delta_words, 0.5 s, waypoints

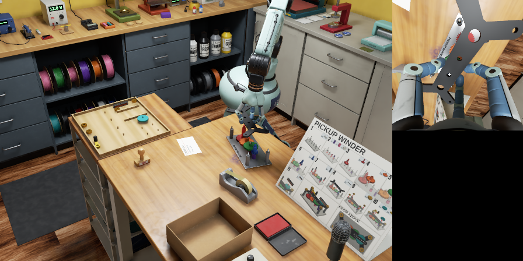R 229 875 1371, -6 100 1, 96 6 28, 33, tips 0 -34 147, 13 14 143, -14 14 143. Base. Camera 1824, 0 56 83, 100 -1 0

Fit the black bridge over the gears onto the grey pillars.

R up 1 away 1 tipaway 0 close 14t500518494i494489496m506491495 B522477500
